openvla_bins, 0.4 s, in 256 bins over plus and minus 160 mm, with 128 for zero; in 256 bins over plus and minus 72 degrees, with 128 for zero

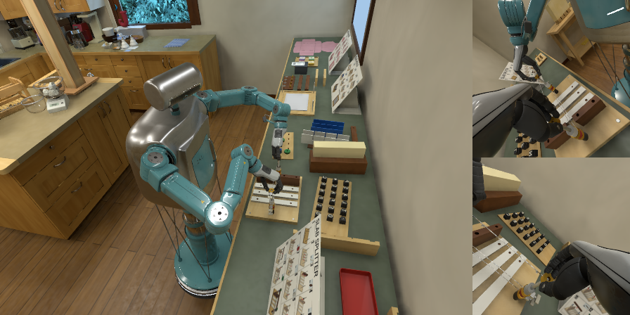R 152 137 1169, 13 78 61, 95 7 -30, 17, tips 15 30 125, 21 61 125, 4 62 125. L 202 -9 1337, 13 78 61, 23 -62 75, 11, tips 16 -33 124, 22 -56 124, 3 -62 125. Base. Camera 1893, -9 -77 -63

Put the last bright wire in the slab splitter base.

128 132 132 128 128 128 5 128 128 128 128 128 128 128 128 128 128 132 132 128 128 128 0 128 128 128 128 128 128 128 128 128 128 128 128
